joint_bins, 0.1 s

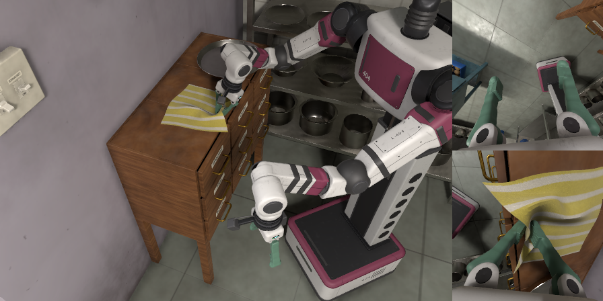R joints 22 38 100 -150 104 -21, 471 -318 925, 28 -13 -95, 47 -84 26, 1. L joints 52 6 62 11 -112 13, 562 212 935, 0 0 -100, 0 -100 0, 100. Torso joints 797. Camera 813 620 1818, -24 -63 -74, -92 38 -3

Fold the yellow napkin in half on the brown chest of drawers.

125 128 131 125 124 123 0 128 128 128 128 128 128 255 128
